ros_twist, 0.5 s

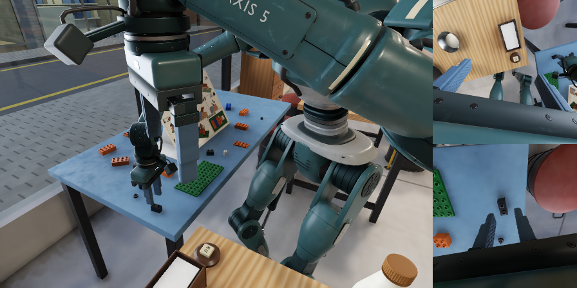R 472 -147 64, 0 0 -100, 77 64 0, 33. L 512 169 410, 0 0 -100, 0 -100 0, 110. Base. Camera 598 439 575, -44 -75 -50, -87 50 0

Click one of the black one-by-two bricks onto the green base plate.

right_twist: {linear: {x: -0.006, y: -0.007, z: -0.075}, angular: {x: 0.00, y: 0.00, z: -0.02}}
right_gripper: {position: 0.030}
left_twist: {linear: {x: 0.000, y: 0.000, z: 0.000}, angular: {x: 0.00, y: 0.00, z: 0.00}}
left_gripper: {position: 0.110}
cmd_vel: {linear: {x: 0.000, y: 0.000}, angular: {z: 0.000}}
